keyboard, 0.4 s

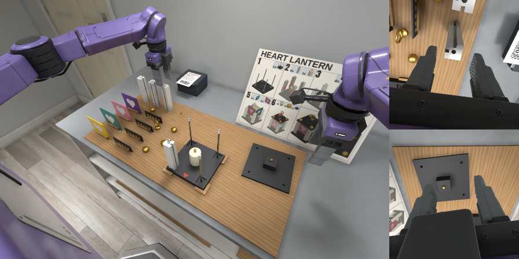R 284 389 284, 0 100 0, -38 0 -92, 55. L -147 409 677, 0 100 0, 54 0 84, 48. Base. Camera 580, -4 73 69, 100 5 0

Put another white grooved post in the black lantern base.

L> d1 f40 w1
